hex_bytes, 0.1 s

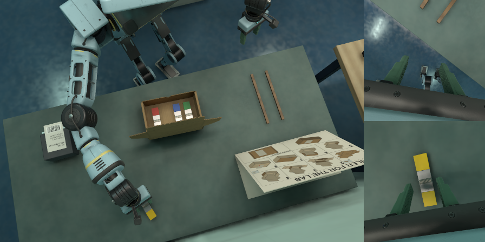R -144 1139 -103, 20 94 -27, -82 1 -57, 47. L 287 1022 574, 10 98 -14, -78 -1 -63, 62. Base. Camera 1986, 1 98 21, 100 -1 0

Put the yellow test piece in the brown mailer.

7D9806864800800800919800800800800800800707800800800
